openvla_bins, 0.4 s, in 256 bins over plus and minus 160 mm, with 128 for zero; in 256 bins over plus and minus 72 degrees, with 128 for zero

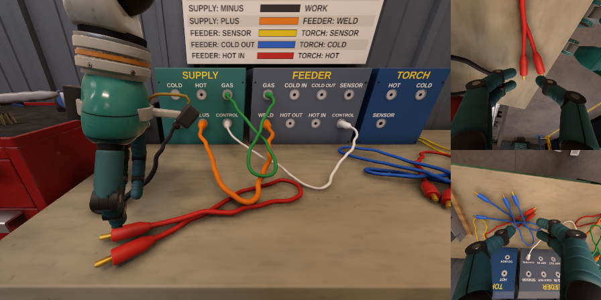R 440 -93 145, -4 82 57, -99 6 -15, 34, tips 0 -26 146, 12 25 147, -12 25 146. L -130 64 214, -17 92 34, 28 38 -88, 31, tips 0 25 146, 12 -24 146, -12 -24 147. Base. Head 0 23. Camera 209, 0 -92 -39

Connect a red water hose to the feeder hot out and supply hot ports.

128 128 128 128 128 128 69 128 128 128 128 128 128 128 128 128 128 132 131 129 128 127 63 128 128 128 128 128 128 128 128 128 128 128 128 128 128
